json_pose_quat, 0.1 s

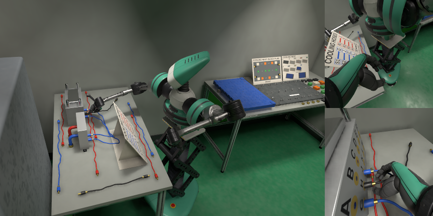R 456 -603 908, 51 -29 -81, -67 -72 -17, 29, tips 15 24 124, 23 68 126, 6 68 125, -10 40 66, -22 40 58. L 254 291 1143, -35 20 -92, 32 94 9, 29, tips 15 -25 124, 24 -69 125, 7 -68 125, -10 -40 66, -21 -39 60. Base. Camera 977 1015 2093, -51 -65 -56, -82 57 8
{"right": {"position": [0.456, -0.603, 0.908], "rotation": [0.033, 0.876, -0.372, 0.305], "gripper": 0.029, "thumb": [0.015, 0.024, 0.124], "index": [0.023, 0.068, 0.126], "middle": [0.006, 0.068, 0.125], "ring": [-0.010, 0.040, 0.066], "little": [-0.022, 0.040, 0.058]}, "left": {"position": [0.254, 0.291, 1.143], "rotation": [0.192, -0.153, -0.967, -0.075], "gripper": 0.029, "thumb": [0.015, -0.025, 0.124], "index": [0.024, -0.069, 0.125], "middle": [0.007, -0.068, 0.125], "ring": [-0.010, -0.040, 0.066], "little": [-0.021, -0.039, 0.060]}, "base": [0.000, 0.000, 0.000]}

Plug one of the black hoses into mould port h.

{"right": {"position": [0.448, -0.602, 0.930], "rotation": [0.035, 0.880, -0.364, 0.304], "gripper": 0.028, "thumb": [0.015, 0.025, 0.124], "middle": [0.006, 0.069, 0.125], "ring": [-0.010, 0.040, 0.067], "little": [-0.021, 0.039, 0.060]}, "left": {"middle": [0.007, -0.069, 0.125], "little": [-0.021, -0.040, 0.059]}}
